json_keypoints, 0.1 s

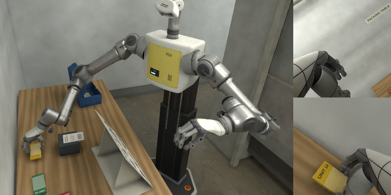R 718 -418 32, 1 -1 -100, 88 -48 1, 50, tips 13 15 134, 26 81 135, 7 81 135, -11 46 60. L 543 398 441, 53 -37 -77, -63 44 -64, 34, tips 15 -26 134, 25 -76 136, 6 -76 135, -11 -76 131. Base. Camera 1154 698 1009, -68 -53 -50, -63 77 5
{"right": {"points": [717.2, -416.9, 151.7, 687.2, -400.8, 31.4, 748.8, -434.4, 32.0], "thumb": [12.7, 14.7, 134.0], "index": [25.8, 81.1, 135.3], "middle": [7.2, 81.1, 135.2], "ring": [-10.7, 46.2, 60.1]}, "left": {"points": [480.1, 441.6, 532.8, 526.4, 409.5, 423.5, 560.4, 385.9, 458.0], "thumb": [14.5, -25.9, 134.1], "index": [25.2, -75.8, 135.8], "middle": [6.3, -76.1, 135.1], "ring": [-11.0, -75.8, 131.0]}, "base": [0.0, 0.0, 0.000]}

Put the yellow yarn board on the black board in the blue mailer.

{"right": {"points": [716.0, -416.6, 157.3, 692.5, -404.0, 37.0, 741.1, -430.5, 37.5], "thumb": [13.5, 29.8, 132.1], "index": [25.0, 74.2, 134.3], "middle": [6.9, 74.0, 133.2], "ring": [-10.7, 45.8, 60.2]}, "left": {"points": [479.9, 441.7, 532.8, 526.1, 409.7, 423.3, 560.2, 385.9, 458.2], "thumb": [15.0, -26.6, 134.3], "index": [25.2, -76.2, 135.8]}}
